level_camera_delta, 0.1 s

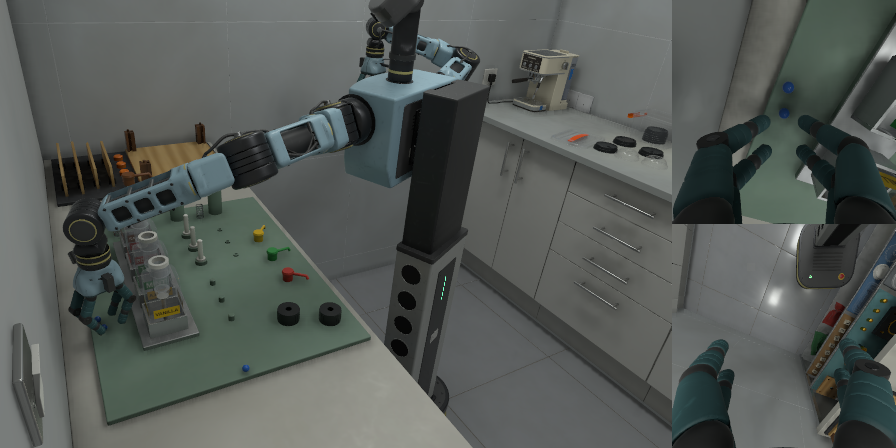R 146 452 1726, 0 100 0, -60 0 -80, 112, tips 19 -66 131, 19 66 131, -19 66 131, -19 -66 131. L -416 684 801, 0 100 0, 63 0 78, 28, tips 19 22 131, 19 -22 131, -19 -22 131, -19 22 131. Base. Camera 736, 3 48 88, 100 -6 0

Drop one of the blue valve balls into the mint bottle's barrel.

R500500500 L501507500500500500501t500500500i500500500m500499500r500500500 B500500500
